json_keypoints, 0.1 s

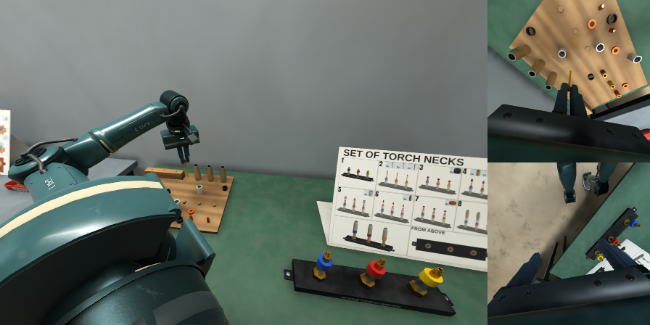R 300 -185 341, 0 0 -100, 0 100 0, 110. L 262 614 173, 3 18 -98, -98 18 0, 7. Base. Head 50 32. Camera 87 69 489, 55 65 -53, 77 -64 0
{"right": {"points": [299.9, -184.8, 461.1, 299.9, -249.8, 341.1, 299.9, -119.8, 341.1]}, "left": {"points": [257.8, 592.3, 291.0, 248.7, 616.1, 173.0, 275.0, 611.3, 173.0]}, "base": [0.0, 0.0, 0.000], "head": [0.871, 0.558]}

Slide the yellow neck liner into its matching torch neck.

{"right": {"points": [299.9, -185.0, 460.9, 300.0, -250.0, 340.9, 300.0, -120.0, 340.9]}, "left": {"points": [277.4, 539.2, 296.1, 272.2, 562.5, 178.0, 291.7, 558.2, 178.0]}, "base": [0.1, -0.1, 0.000]}
